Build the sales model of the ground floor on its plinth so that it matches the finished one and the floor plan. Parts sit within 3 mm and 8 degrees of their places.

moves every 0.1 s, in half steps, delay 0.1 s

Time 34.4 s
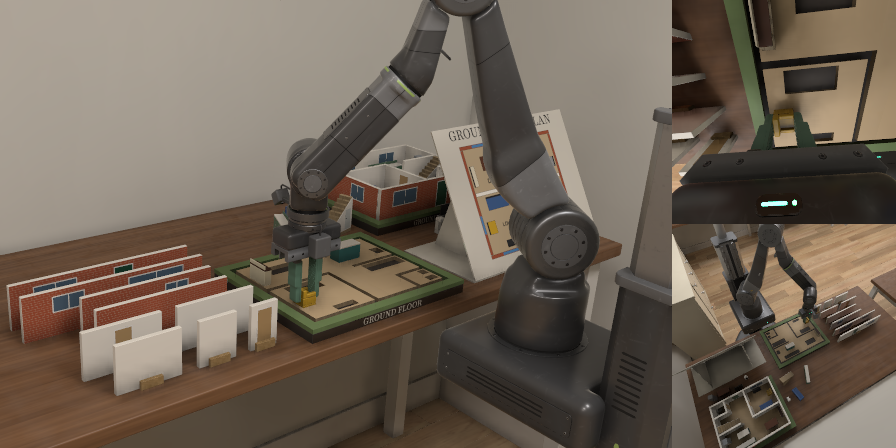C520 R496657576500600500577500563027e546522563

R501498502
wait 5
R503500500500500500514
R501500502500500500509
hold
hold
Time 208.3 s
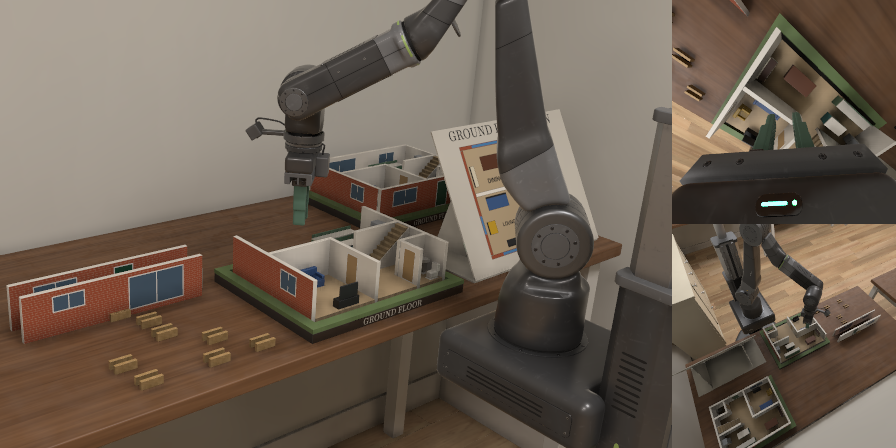C520 R489632600500600501506499600024e558517572

R380512460498456501500
R380516460498454501500
R384518455498454501500
R386520454498456501500
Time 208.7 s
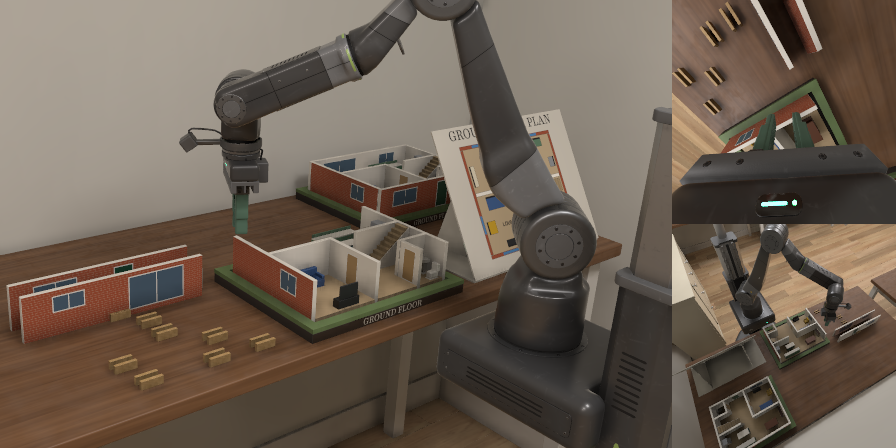C520 R464634590500600501473499596024e539526569

R387522453500458500500
R399524459501462502500
R418524468500468503500
R449520480498478501500
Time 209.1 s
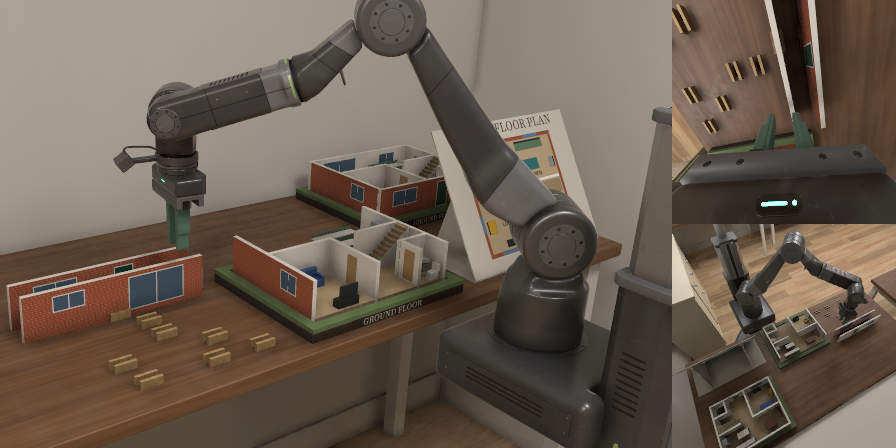C520 R440639581501600501445500583024e521539565

R476518490498490501500
R493510497500496503500
hold
hold
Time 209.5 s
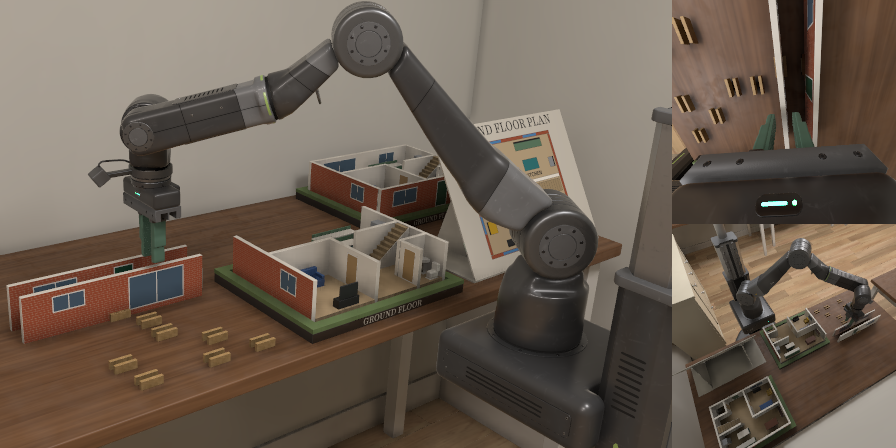C520 R432643578500600500436500577024e515545564

hold
hold
R503496500
hold
hold
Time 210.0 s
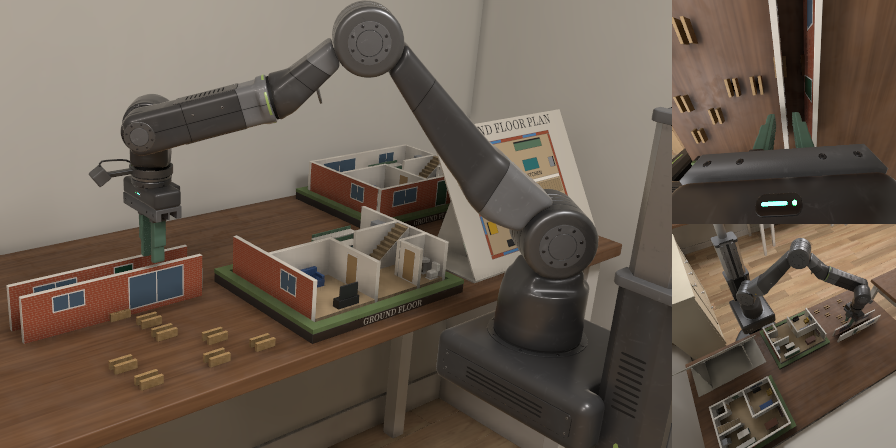C520 R432643578500600500436500577024e515545564

R504498499
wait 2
R503514500
R503532500
R506550501
